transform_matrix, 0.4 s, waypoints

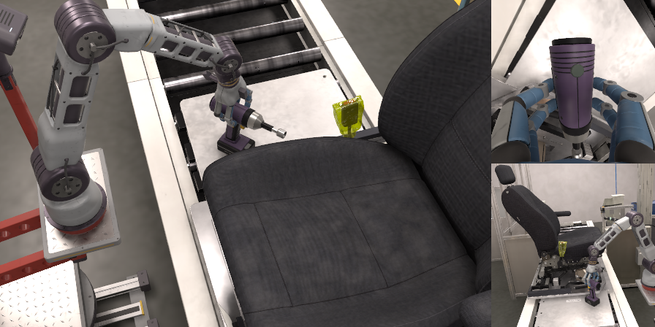R 819 109 182, 12 10 -99, 76 63 16, 52, tips 18 -33 147, 18 35 147, -18 36 147, -18 -31 146. Base. Camera 523 -957 1390, 18 58 -80, 96 -30 0
matrix: -0.632 0.765 0.125 0.819 0.775 0.625 0.095 0.109 -0.005 0.157 -0.988 0.182; gripper: 0.052; thumb: 0.018 -0.033 0.147; index: 0.018 0.035 0.147; middle: -0.018 0.036 0.147; ring: -0.018 -0.031 0.146
base: 0.000 0.000 0.000

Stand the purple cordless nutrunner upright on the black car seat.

matrix: -0.632 0.767 0.111 0.818 0.775 0.625 0.091 0.109 0.000 0.143 -0.990 0.191; gripper: 0.033; thumb: 0.018 -0.005 0.136; index: 0.018 -0.012 0.127; middle: -0.018 -0.011 0.127; ring: -0.018 0.013 0.126
